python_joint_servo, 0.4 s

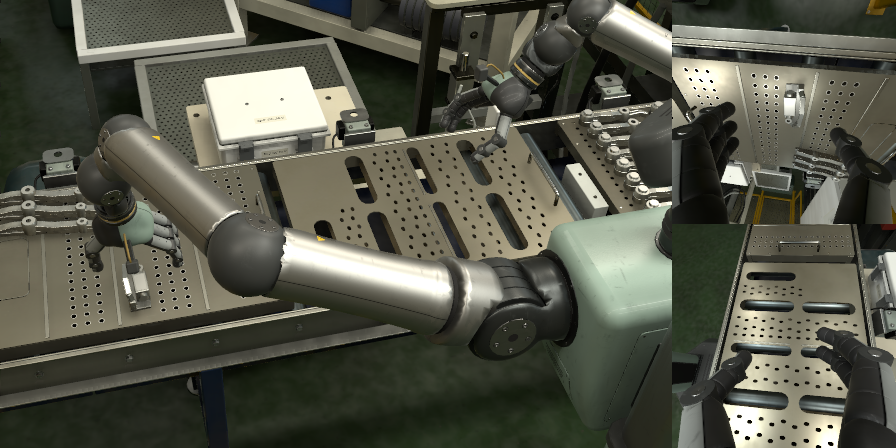R joints 93 21 -75 80 -72 24 149, 572 76 283, -9 65 -76, 99 14 0, 74, tips 0 -47 145, 23 45 147, 0 45 146, -23 102 129. L joints -6 114 -7 71 -70 36 -11, 440 695 252, 24 -10 -96, 3 100 -9, 109, tips 0 64 145, 23 -62 146, 0 -62 147, -23 -62 147. Torso joints 538. Camera -620 670 1347, 68 -20 -70, -25 -97 3
right.servo_j([1.617, 0.366, -1.304, 1.401, -1.259, 0.411, 2.603])
right.gripper.move(0.074)
right.move_thumb(0.000, -0.047, 0.145)
right.move_index(0.023, 0.045, 0.147)
right.move_middle(0.000, 0.045, 0.146)
right.move_ring(-0.023, 0.102, 0.129)
left.servo_j([-0.110, 1.988, -0.124, 1.246, -1.220, 0.624, -0.187])
left.gripper.move(0.109)
left.move_thumb(0.000, 0.064, 0.145)
left.move_index(0.023, -0.062, 0.146)
left.move_middle(0.000, -0.062, 0.147)
left.move_ring(-0.023, -0.062, 0.147)
torso.move(0.538)

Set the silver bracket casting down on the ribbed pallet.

right.gripper.move(0.075)
right.move_middle(0.000, 0.045, 0.147)
left.servo_j([-0.022, 2.058, -0.212, 1.294, -1.217, 0.684, -0.164])
left.move_index(0.023, -0.063, 0.146)
left.move_middle(0.000, -0.063, 0.147)
left.move_ring(-0.023, -0.063, 0.147)
